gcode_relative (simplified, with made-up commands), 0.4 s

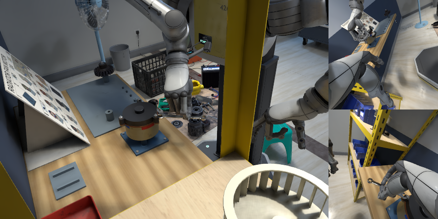R 459 162 107, -2 20 -98, 86 51 9, 0, tips 18 43 123, 20 60 124, 7 49 68, -11 47 61. L 330 369 52, 0 -1 -100, -47 88 0, 104, tips 9 10 133, 26 -112 134, 7 -112 135, -11 -43 71. Base. Camera 901 583 553, -53 -63 -56, -72 69 -8

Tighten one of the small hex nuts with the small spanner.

T1 G91 G1 X-0.2 Y-2.6 Z-0.3 A0.7 B-1.2 C-0.4 S0.0
T2 G91 G1 X0.0 Y0.0 Z0.0 A0.0 B0.0 C0.0 S103.1
